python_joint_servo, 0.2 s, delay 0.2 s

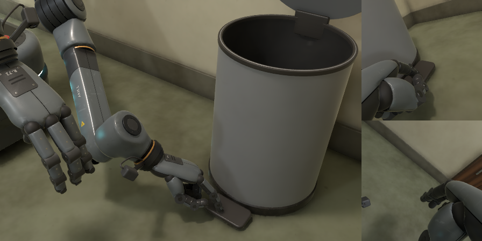R joints 51 44 -45 97 -142 78 -128, 602 -71 277, 0 0 -100, 100 0 0, 96, tips 17 -13 122, 29 106 123, 6 107 125, -18 107 121. L joints 36 7 -47 38 -18 -52 117, 689 144 15, 28 -11 -95, -64 -76 -10, 0, tips 36 -77 94, 29 -109 121, 6 -40 64, -13 -38 59. Torso joints 5. Camera 989 -277 630, -49 64 -59, 79 61 1
right.servo_j([0.888, 0.768, -0.777, 1.694, -2.477, 1.366, -2.236])
right.gripper.move(0.096)
right.move_thumb(0.017, -0.013, 0.122)
right.move_index(0.029, 0.106, 0.123)
right.move_middle(0.006, 0.107, 0.125)
right.move_ring(-0.018, 0.107, 0.121)
left.servo_j([0.627, 0.117, -0.816, 0.660, -0.318, -0.906, 2.049])
left.gripper.move(0.000)
left.move_thumb(0.036, -0.077, 0.094)
left.move_index(0.029, -0.109, 0.121)
left.move_middle(0.006, -0.040, 0.064)
left.move_ring(-0.013, -0.038, 0.059)
torso.move(0.005)

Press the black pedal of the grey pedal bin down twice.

right.servo_j([0.888, 0.768, -0.777, 1.693, -2.477, 1.365, -2.237])
left.servo_j([0.573, 0.174, -0.747, 0.886, -0.277, -1.033, 1.918])
left.move_thumb(0.035, -0.077, 0.094)
left.move_index(0.029, -0.099, 0.124)
left.move_middle(0.006, -0.040, 0.065)
